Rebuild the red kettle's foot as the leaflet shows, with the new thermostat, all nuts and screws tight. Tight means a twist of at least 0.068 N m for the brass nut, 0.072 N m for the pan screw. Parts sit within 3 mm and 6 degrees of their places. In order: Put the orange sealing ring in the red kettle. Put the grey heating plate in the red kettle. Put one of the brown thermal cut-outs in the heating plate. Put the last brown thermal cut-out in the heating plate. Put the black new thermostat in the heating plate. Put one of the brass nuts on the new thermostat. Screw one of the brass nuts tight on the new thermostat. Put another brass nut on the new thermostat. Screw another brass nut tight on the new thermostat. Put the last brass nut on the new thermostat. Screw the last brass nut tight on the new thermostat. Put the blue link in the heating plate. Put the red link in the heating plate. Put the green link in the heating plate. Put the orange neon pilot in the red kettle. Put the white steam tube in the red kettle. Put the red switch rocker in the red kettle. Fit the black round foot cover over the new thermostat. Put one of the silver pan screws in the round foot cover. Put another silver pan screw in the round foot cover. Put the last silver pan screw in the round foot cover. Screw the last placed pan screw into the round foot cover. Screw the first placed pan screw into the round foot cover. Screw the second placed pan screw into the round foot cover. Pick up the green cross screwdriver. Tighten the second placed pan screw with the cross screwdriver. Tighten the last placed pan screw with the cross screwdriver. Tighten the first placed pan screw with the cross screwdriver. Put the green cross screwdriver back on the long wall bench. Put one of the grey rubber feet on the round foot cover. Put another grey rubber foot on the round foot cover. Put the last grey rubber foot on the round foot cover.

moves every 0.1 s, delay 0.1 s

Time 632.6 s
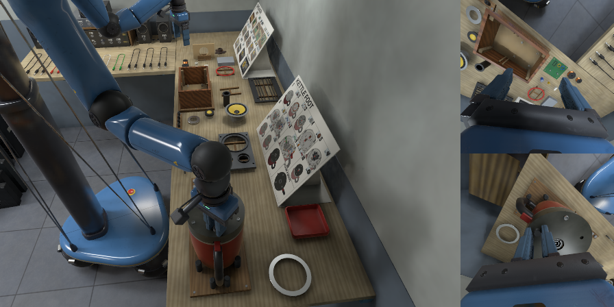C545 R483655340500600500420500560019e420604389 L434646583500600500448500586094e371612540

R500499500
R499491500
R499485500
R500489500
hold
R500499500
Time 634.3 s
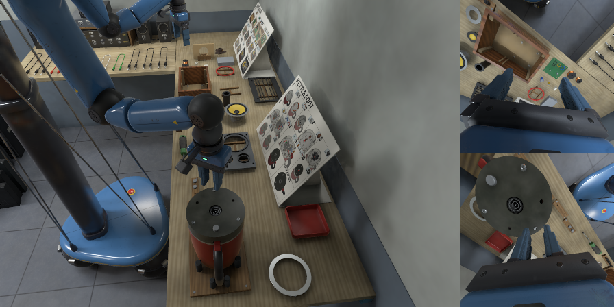C545 R478649372500600499408500539027e410613406 L434646583500600500448500586094e371612540

R489529534500494500500
R489537530500495500500
R488539528501495500500
R487539527501495500500
R486539527500495500500
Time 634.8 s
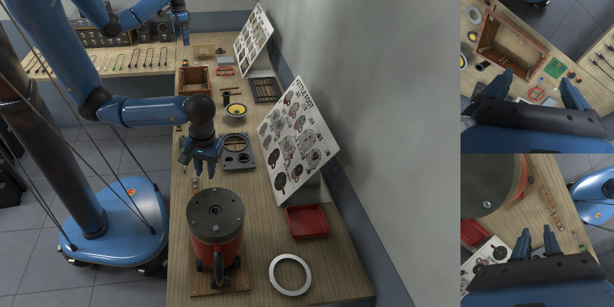C545 R472665391500600499404500528027e397618415 L434646583500600500448500586094e371612540

R485539527500495499500
R484539528500496499500
R484538527500496500500
R484538525501495500500
R485538521501496500500
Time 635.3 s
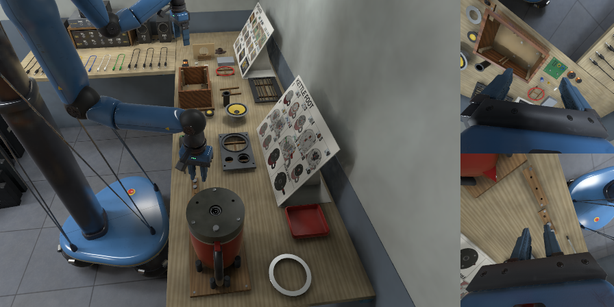C545 R464687406500600499402500519027e386619419 L434646583500600500448500586094e371612540

R489534516500497500500
R494520509
hold
hold
hold
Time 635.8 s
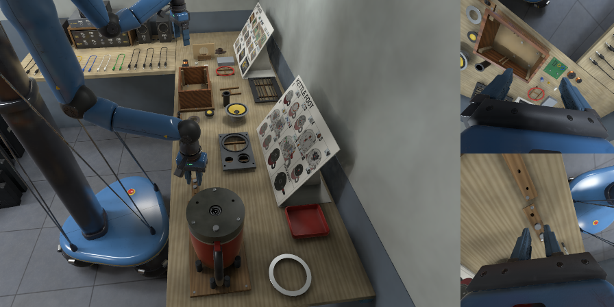C545 R459701413500600499401500514027e383619420 L434646583500600500448500586094e371612540

hold
hold
R500508500
R500517500
R500517500501500499500
R500513500
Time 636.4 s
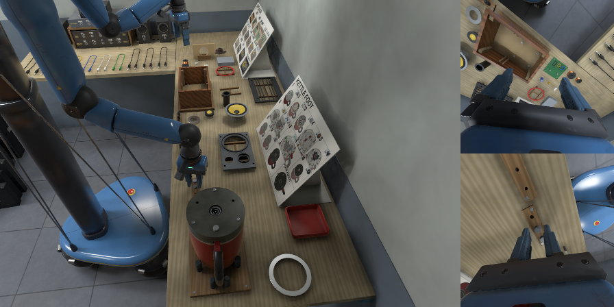C545 R459706413500600500401500514027e384619420 L434646583500600500448500586094e371612540

R500507500
hold
hold
R499499500500500500473
hold
R500500500
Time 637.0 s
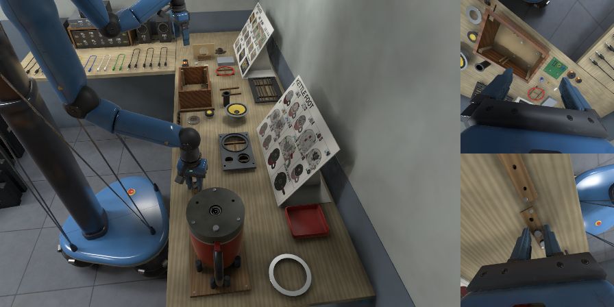C545 R459708413500600500401500514027e385619419 L434646583500600500448500586094e371612540

hold
hold
hold
hold
hold
R503481495500501500500
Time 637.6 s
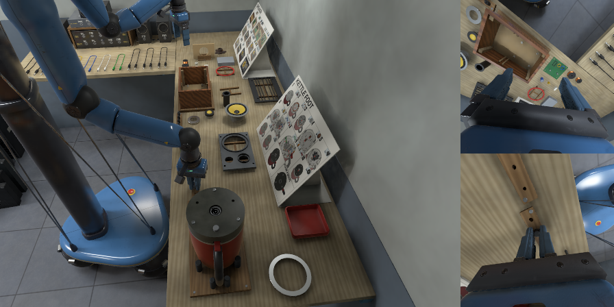C545 R459708413500600500401500514013e385619419 L434646583500600500448500586094e371612540

R506462489500503500500
R510456481500505500500
R513457473500507501500
R515457468500508501500
R515458467499508501500
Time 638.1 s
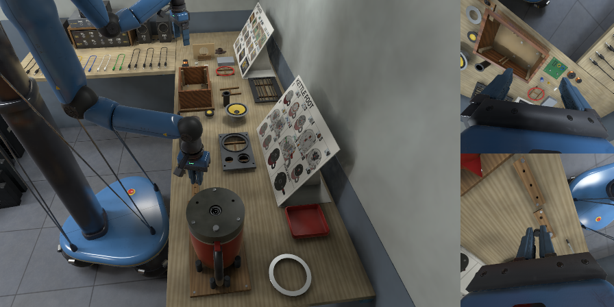C545 R463690406501600500402501521013e385619419 L434646583500600500448500586094e371612540

R514458467499508500500
R513457467500508500500
R511457467500508501500
R510457468500508501500
R509458468500508500500
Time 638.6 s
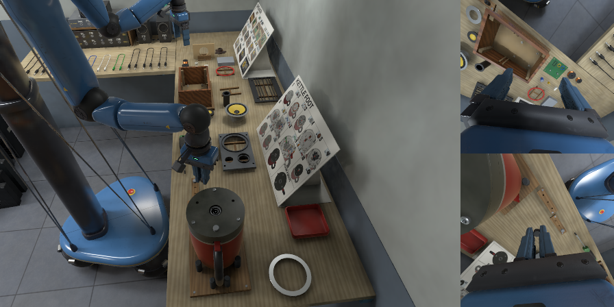C545 R471667387500600500407500536013e396618414 L434646583500600500448500586094e371612540

R507462467500508500500
R505472461499510501500
R502485456499512501500
R493498461500512500500
R485507472500511500500
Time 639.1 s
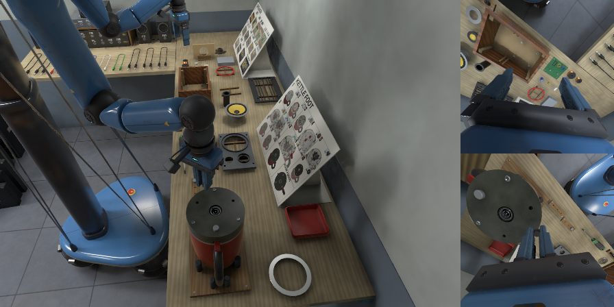C545 R474650367500600500415500553013e408614405 L434646583500600500448500586094e371612540

R487507486
R495502496499502500500
hold
hold
R500501500
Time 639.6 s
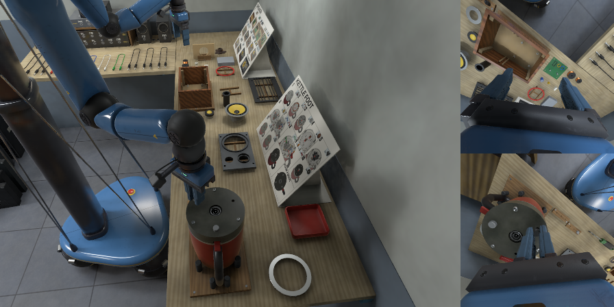C545 R470652359500600500421500561013e406614403 L434646583500600500448500586094e371612540

R500502500
R500504501
R500505501
R499505501
R500504500
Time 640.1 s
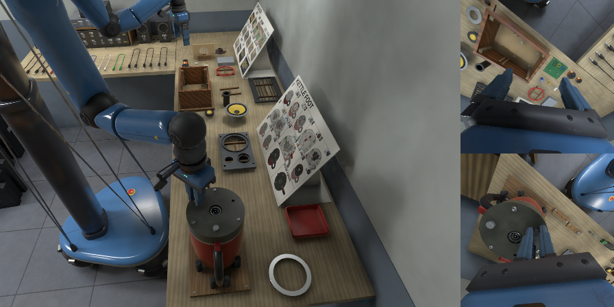C545 R470653359500600500421500561013e406614403 L434646583500600500448500586094e371612540

R500505500
R500505500
R500505500
R500504500
hold
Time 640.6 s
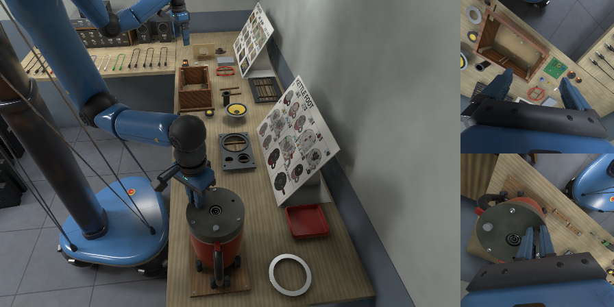C545 R470655359500600499421500561013e405614403 L434646583500600500448500586094e371612540

hold
hold
R500502500
R500501500501500500514
R500500500501500500506
hold
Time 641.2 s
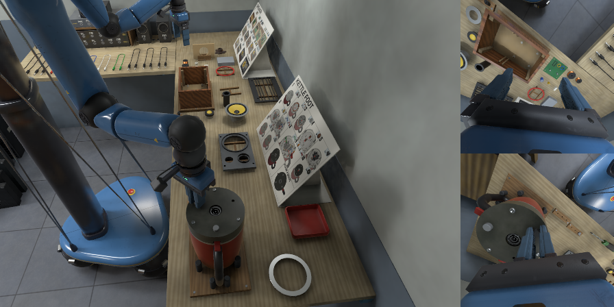C545 R470655359500600500421500561013e405614403 L434646583500600500448500586094e371612540

hold
hold
hold
R500498500
R500491500
R500485500
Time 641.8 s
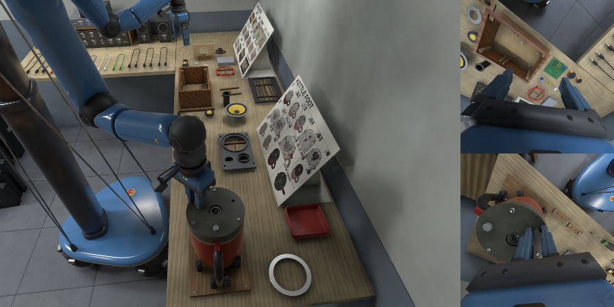C545 R470655359500600500421500561019e405614403 L434646583500600500448500586094e371612540

R500489500
hold
hold
R510496514500495500508
R519493528500489500500
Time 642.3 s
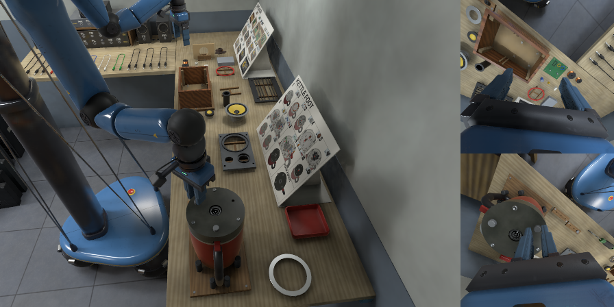C545 R470651359500600500421500561019e406614403 L434646583500600500448500586094e371612540

R515497539500488500500
R505506545500488500500
R497520543500490500500
R492531539500492500500
R490537536500492500500
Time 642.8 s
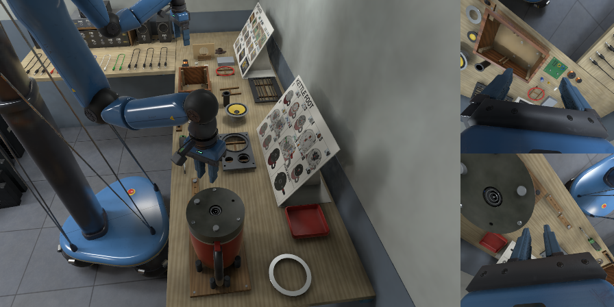C545 R475654380500600500410500544027e404616410 L434646583500600500448500586094e371612540

R489538535501492500500
R488537535501493499500
R487537535500493499500
R485537535500492500500
R484537534501492500500
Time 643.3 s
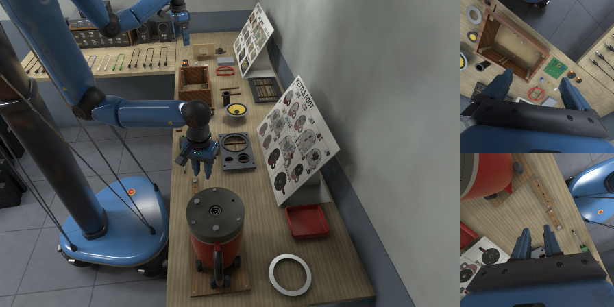C545 R469675400500600499405500530027e391619418 L434646583500600500448500586094e371612540

R483537533501493500500
R483537532500493500500
R485537527500494499500
R488534521501495499500
R493520511
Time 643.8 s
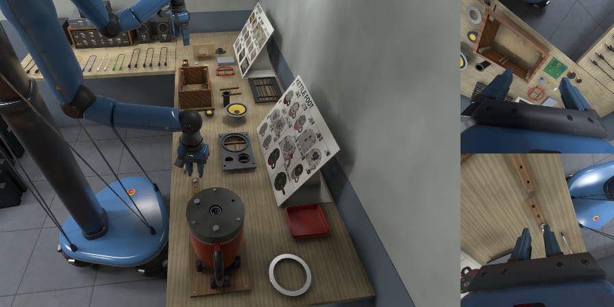C545 R460696417500600499401500517027e382619420 L434646583500600500448500586094e371612540

R498506503
R500500500500500500500
hold
R500501500
R500508500
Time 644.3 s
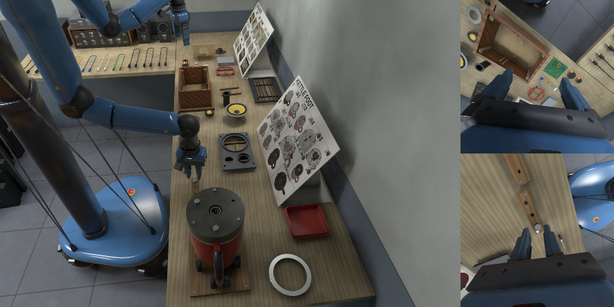C545 R458701420500600500401500514027e382619420 L434646583500600500448500586094e371612540

R500515500
R500516500
R500512500
R500507500
hold
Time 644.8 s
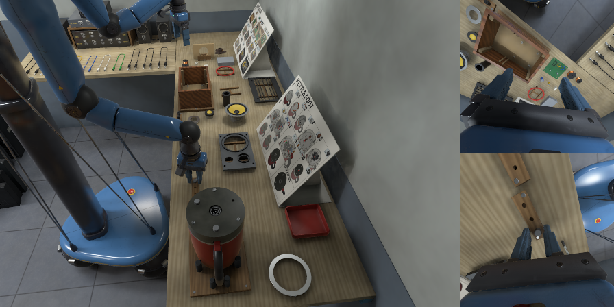C545 R458708420500600500401500514027e384619420 L434646583500600500448500586094e371612540

hold
R499499500500500500473
hold
hold
hold
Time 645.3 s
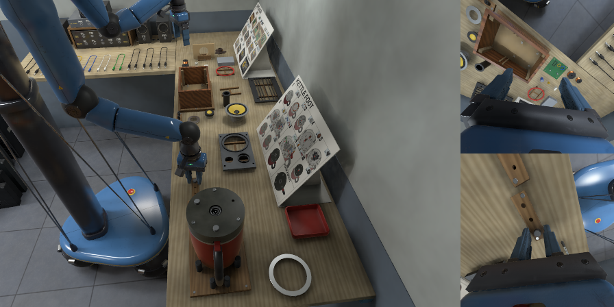C545 R458708420500600500401500514027e384619420 L434646583500600500448500586094e371612540

hold
hold
hold
hold
R503482496500501500500
R507464490500502500500
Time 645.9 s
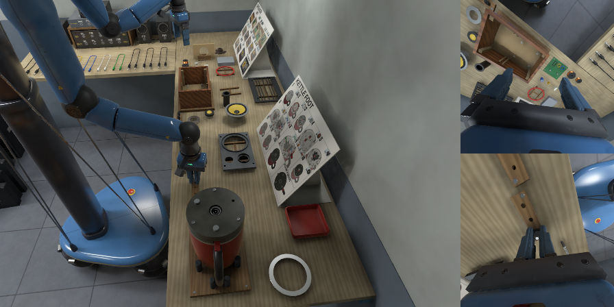C545 R458708420500600500401500514013e384619420 L434646583500600500448500586094e371612540

R511459482500504500500
R514460475500506500500
R517459471500507500500
R518459470500507501500
R517460471500507501500
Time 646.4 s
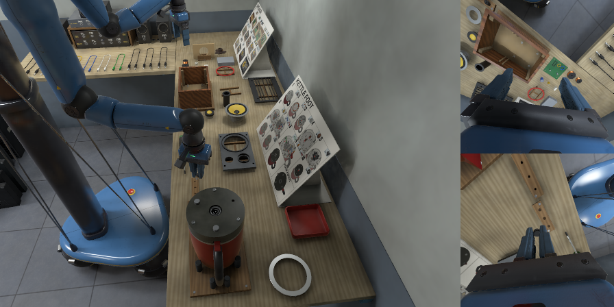C545 R465687410501600500403501523013e385619419 L434646583500600500448500586094e371612540

R517460471499507500500
R517460471499506500500
R517460471500506501500
R517460471500507501500
R517461471500507500500
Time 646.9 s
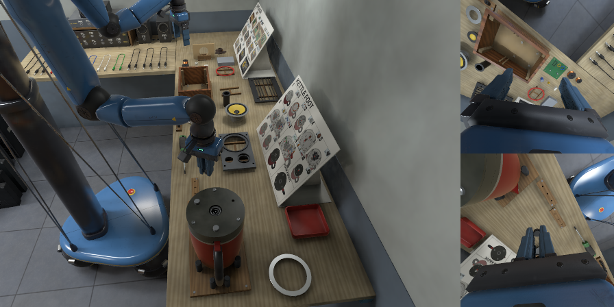C545 R474665394500600500406500535013e398617415 L434646583500600500448500586094e371612540

R518467469500507500500
R520475466500508500500
R522486462499509500500
R524497459499510500500
R523505460500510500500
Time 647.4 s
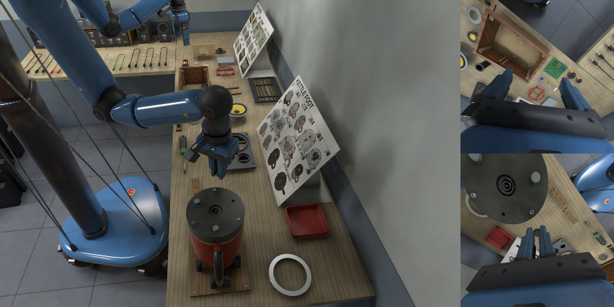C545 R485649375500600500413500549013e414612406 L434646583500600500448500586094e371612540

R520509465500508500500
R512506479499505499500
hold
hold
hold
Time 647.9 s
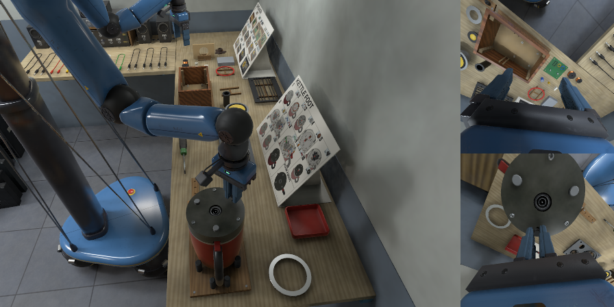C545 R493652360500600500419500559013e423606398 L434646582500600500448500586094e371612540

hold
hold
R500501499
R500501499
hold
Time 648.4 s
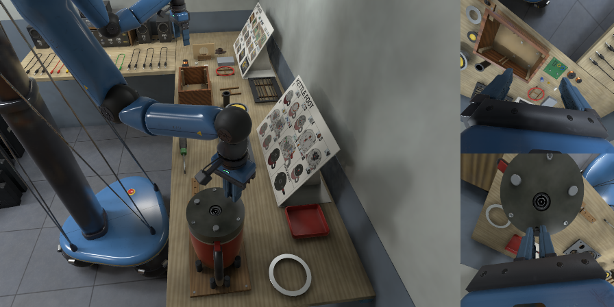C545 R493652361500600500419500559013e423606398 L434646583500600500448500586094e371612540

hold
R500500501
R500502500
R500504500
R500505500
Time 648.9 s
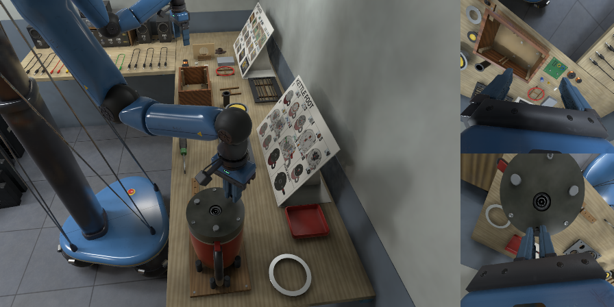C545 R493652361500600500419500559013e423606398 L434646583500600500448500586094e371612540

R500505500
R500505500
R499505500
R499505500
R499506500
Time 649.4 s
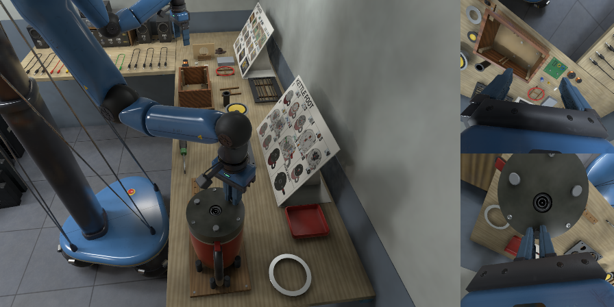C545 R493654361500600500419501559013e423606398 L434646583500600500448500586094e371612540

R500504500
R500504500
hold
hold
R500502500
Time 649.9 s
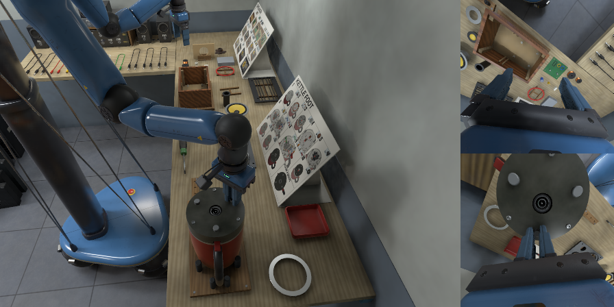C545 R493655361500600500419501559013e423606398 L434646583500600500448500586094e371612540

R500501500500500500515
R500500500500500500506
hold
hold
R500499500
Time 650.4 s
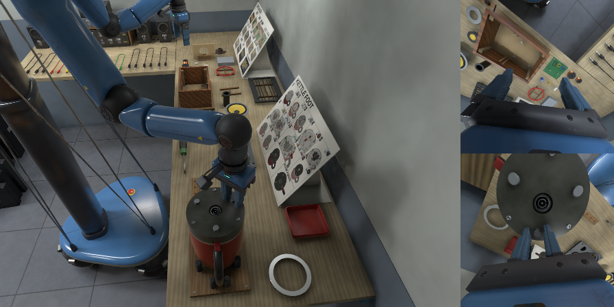C545 R493655361500600500419500559028e423606398 L434646583500600500448500586094e371612540

R500492500
R500485500
R499489500
hold
hold
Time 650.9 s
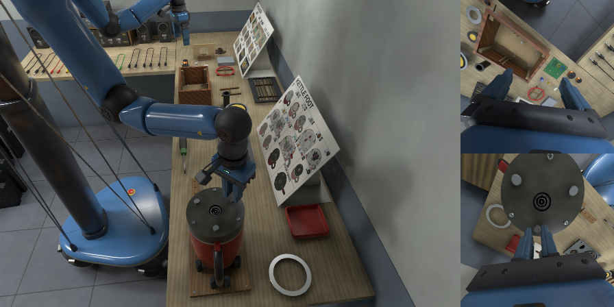C545 R493651361500600499419501559019e423606398 L434646583500600500448500586094e371612540

R500499500
hold
R500498500
R501496503500499500540
R503494521500495500540
R506493539500491500540
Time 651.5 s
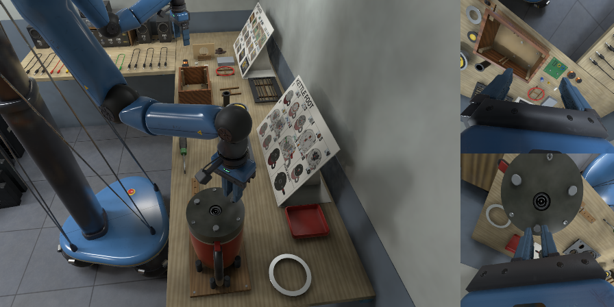C545 R493650361500600500419500559019e423606398 L434646583500600500448500586094e371612540

R507493548500489500540
R507492549501489500540
R507492549501489501538
R507493548500488500500
R507493547500488500500
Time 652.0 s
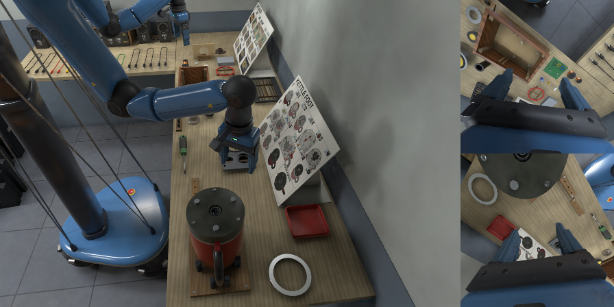C545 R497646386500600500409500542079e423608408 L434646583500600500448500586094e371612540

R507493544501490500500
R504495527501494500500
R501498509
R500500500
hold
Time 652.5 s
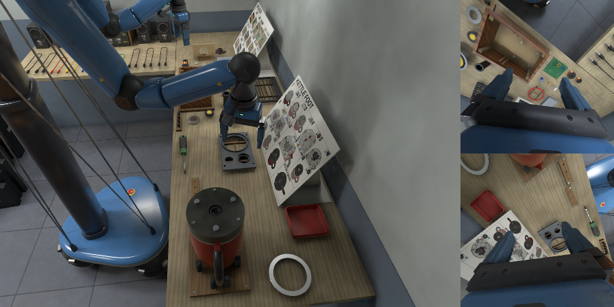C545 R500644404500600500404500528094e424608414 L434646583500600500448500586094e371612540

hold
hold
R500499500
hold
hold
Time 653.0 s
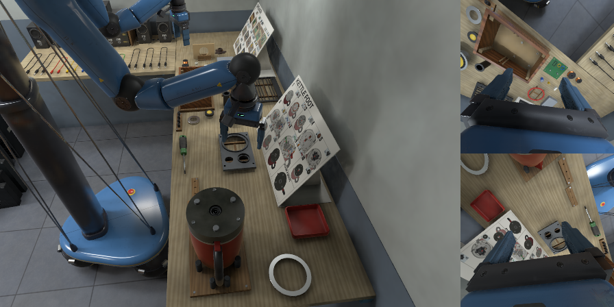C545 R500644404500600500404500528094e424608414 L434646583500600500448500586094e371612540

hold
hold
hold
hold
hold
hold
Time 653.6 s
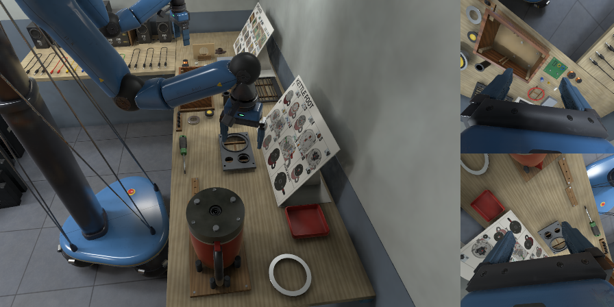C545 R500644404500600500404500528094e424608414 L434646583500600500448500586094e371612540

hold
hold
hold
hold
hold
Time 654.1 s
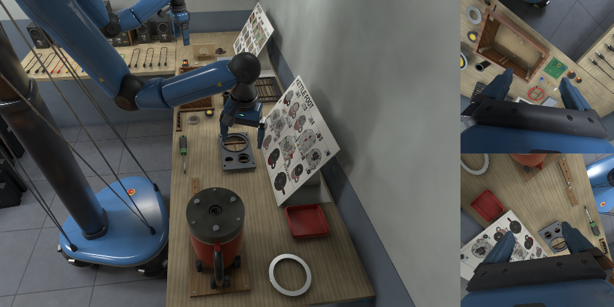C545 R500644404500600500404500528094e424608414 L434646583500600500448500586094e371612540

done
